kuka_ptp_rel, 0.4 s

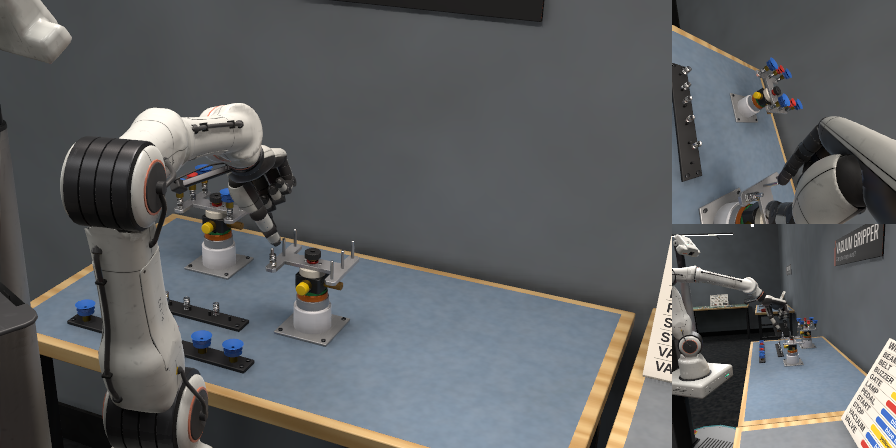R joints -37 -17 122 -12 33 -36, 476 296 214, 37 -14 -92, 50 86 7, 12, tips 21 42 177, 21 90 178, 9 62 106, -14 57 93, -30 55 85. Torso joints 405. Camera -455 -955 917, 60 69 -41, 76 -65 1

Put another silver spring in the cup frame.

PTP_REL {A1 -1.55, A2 0.55, A3 -0.80, A4 -2.51, A5 1.10, A6 3.36}
GRIP(12.7)
